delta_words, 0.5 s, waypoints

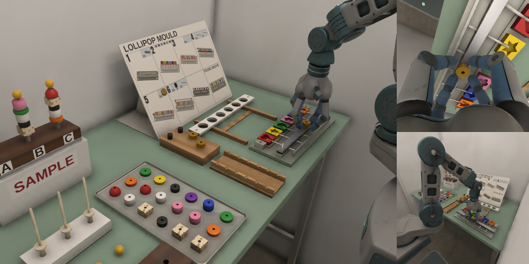R 360 525 948, 1 100 0, -53 0 85, 37, tips 0 -28 158, 28 0 158, 0 28 157, -28 0 158. Base. Camera 1434, 2 52 85, 100 -4 0

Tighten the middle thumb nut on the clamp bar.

R right 0 ccw 62t500500500i500500500m500499500r500500500 B500500500
